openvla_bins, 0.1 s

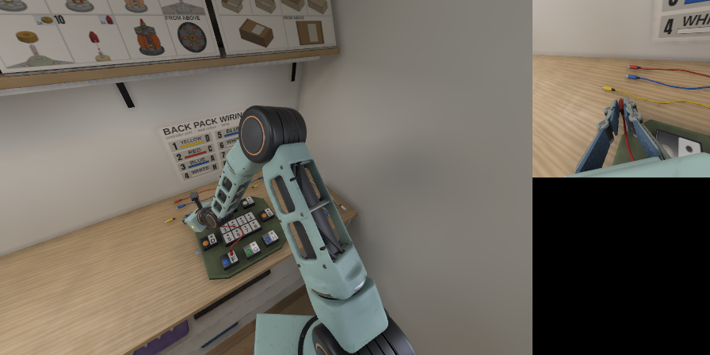R -337 173 756, -68 19 71, 50 -58 64, 11. Head 2 42. Camera 683, 0 -74 -67

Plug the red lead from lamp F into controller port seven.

138 120 120 120 136 118 0 128 128
